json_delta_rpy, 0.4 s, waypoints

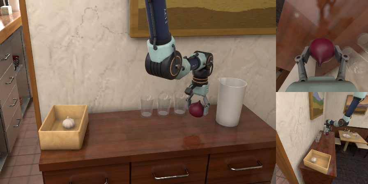R 197 -342 85, 0 0 -100, 87 50 0, 72. Base. Camera -746 340 649, 85 -35 -39, -38 -93 2

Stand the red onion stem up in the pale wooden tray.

{"arm": {"position": {"x": 11.0, "y": 61.1, "z": 46.2}, "rotation": {"roll": 0.1, "pitch": 0.0, "yaw": 0.0}, "grip": 0.58}, "base": {"forward": -0.1, "left": -0.1, "turn_left": 0.0}}
